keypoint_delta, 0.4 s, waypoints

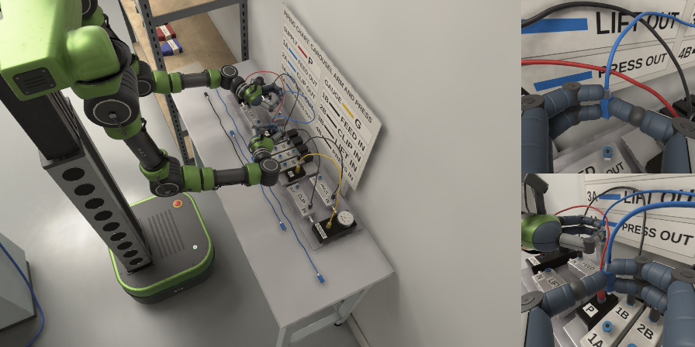R 49 1163 969, 36 9 93, 93 -9 -36, 3, tips 0 -9 126, 12 11 130, -12 12 131. L 92 1164 1099, 99 13 -5, -7 9 -99, 3, tips 0 8 126, 12 -12 131, -12 -12 131. Base. Camera 2105, 0 84 54, 100 0 0

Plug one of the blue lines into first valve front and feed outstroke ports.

R500504500504499498496500502t500514490i500486491m500485491 L500503499499500505499501496t500487491i500514491m500514491 B500500500
